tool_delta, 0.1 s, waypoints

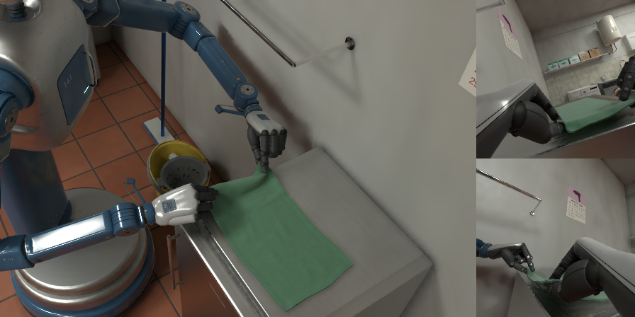R -23 1275 974, 71 50 50, 65 -74 -19, 0, tips 20 52 178, 24 72 178, 9 64 89, -15 61 79, -31 60 72. L 141 1279 1091, 8 65 -75, -47 69 54, 0, tips 18 -55 177, 24 -73 178, 9 -64 89, -15 -61 79, -31 -59 72. Camera 2176, 3 75 66, 100 -4 0

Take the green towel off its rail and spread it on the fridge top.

R512481508500502500500t503520494i503484494m500500500r500500500l501499501 L499524494500501500500t507470489i505529486m500500500r500500500l501501501
